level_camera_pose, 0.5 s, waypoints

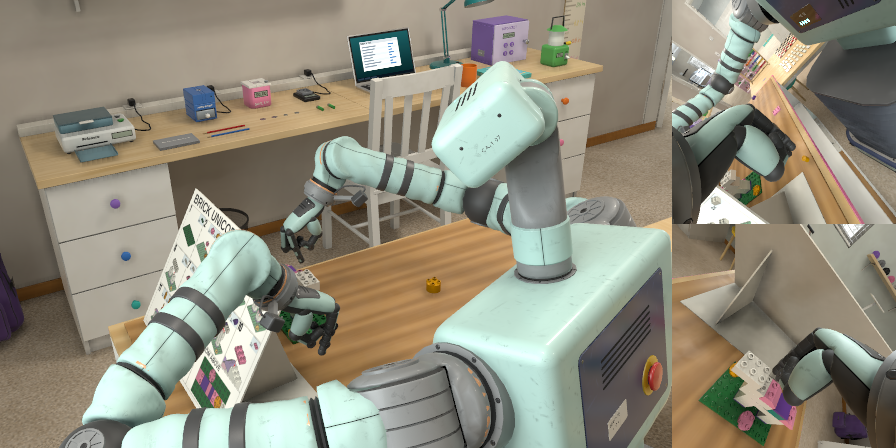R -90 628 1115, 0 100 -1, -88 0 -47, 0, tips 18 37 68, 14 40 104, 5 37 63. L -45 586 774, 3 100 1, -84 3 -54, 0, tips 18 -37 67, 15 -40 105, 5 -37 63. Base. Camera 797, -2 45 89, 100 4 0
R477657529500600499412500453000t500500500i500500500m500500500 L489646444503600501416503446000t500500500i500500500m500500500 B500500500

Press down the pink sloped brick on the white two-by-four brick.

R477656529i500500501 Lt501500500i500500501
